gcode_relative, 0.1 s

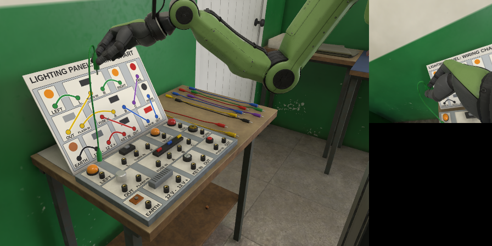R 657 -173 1153, 65 52 -55, 60 -80 -4, 0, tips 15 36 124, 16 58 127, 7 45 63, -10 43 56. Camera 511 491 1332, -7 -88 -47, -100 8 1

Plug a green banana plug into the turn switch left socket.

G91 G1 X-3.0 Y-0.4 Z5.5 A0.1 B-1.6 C0.0 S0.1
